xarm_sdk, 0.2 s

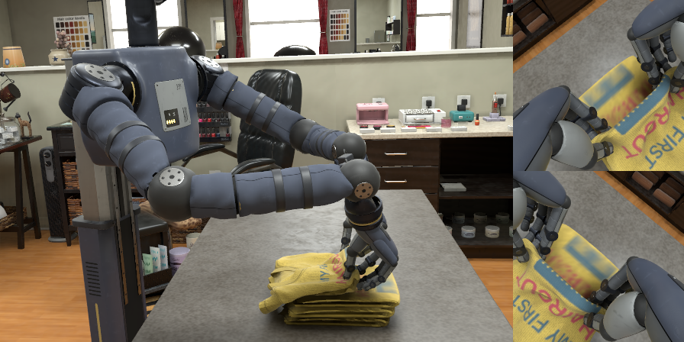R 595 -142 100, -47 3 -88, 75 53 -39, 5, tips 16 29 125, 23 48 125, 4 49 127, -13 47 121, -28 48 109. L 559 -29 102, -36 -30 -88, -92 -2 39, 4, tips 16 -29 125, 24 -49 125, 2 -49 126, -13 -47 122, -28 -49 109. Base. Camera 834 -1110 543, -40 89 -23, 91 41 -4
right.set_servo_cartesian([595.3, -142.0, 100.1, -156.3, -15.8, 118.5])
right.set_gripper_position(40)
right.move_thumb(15.9, 29.0, 125.3)
right.move_index(23.1, 47.8, 124.9)
right.move_middle(4.0, 49.4, 126.6)
right.move_ring(-12.5, 46.8, 121.2)
right.move_little(-27.9, 48.5, 109.2)
left.set_servo_cartesian([559.0, -29.3, 102.0, 156.2, -15.9, -81.9])
left.set_gripper_position(38)
left.move_thumb(15.8, -29.3, 125.4)
left.move_index(24.3, -48.6, 125.2)
left.move_middle(2.3, -48.7, 125.9)
left.move_ring(-12.6, -47.3, 122.1)
left.move_little(-27.7, -48.9, 109.1)
base.move(0.0, 0.0, 0.0)

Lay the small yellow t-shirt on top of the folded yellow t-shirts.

right.set_servo_cartesian([598.7, -140.7, 99.0, -155.8, -15.5, 118.4])
right.set_gripper_position(0)
right.move_thumb(17.0, 55.3, 116.2)
right.move_index(20.0, 37.4, 120.4)
right.move_middle(4.7, 40.8, 122.3)
right.move_ring(-12.4, 46.5, 121.1)
right.move_little(-27.8, 48.4, 109.2)
left.set_servo_cartesian([562.4, -27.5, 100.0, 156.4, -15.9, -81.9])
left.set_gripper_position(0)
left.move_thumb(17.4, -56.2, 116.3)
left.move_index(20.0, -36.5, 119.7)
left.move_middle(4.3, -40.8, 121.8)
left.move_ring(-12.5, -47.8, 121.9)
left.move_little(-27.9, -49.1, 109.0)
